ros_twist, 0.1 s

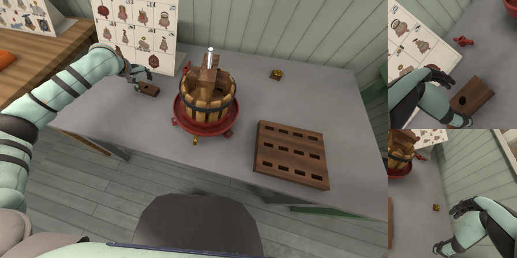R 435 -386 366, 8 -19 -98, 93 37 0, 61, tips 12 3 104, 20 76 106, 5 76 106. L 633 262 48, 0 0 -100, -94 35 0, 64, tips 13 -1 104, 20 -78 105, 6 -77 105. Base. Camera 185 5 498, 46 5 -89, 7 -100 -2

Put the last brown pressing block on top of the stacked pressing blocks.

right_twist: {linear: {x: 0.000, y: 0.000, z: 0.000}, angular: {x: 0.00, y: 0.00, z: 0.00}}
right_gripper: {position: 0.061}
right_thumb: {thumb_x: 0.000, thumb_y: 0.000, thumb_z: 0.000}
right_index: {index_x: 0.000, index_y: 0.000, index_z: 0.000}
right_middle: {middle_x: 0.000, middle_y: 0.000, middle_z: 0.000}
left_twist: {linear: {x: 0.005, y: -0.003, z: -0.093}, angular: {x: 0.03, y: 0.00, z: 0.02}}
left_gripper: {position: 0.064}
left_thumb: {thumb_x: 0.000, thumb_y: 0.000, thumb_z: 0.000}
left_index: {index_x: 0.000, index_y: 0.000, index_z: 0.000}
left_middle: {middle_x: 0.000, middle_y: 0.000, middle_z: 0.000}
cmd_vel: {linear: {x: 0.000, y: 0.000}, angular: {z: 0.00}}
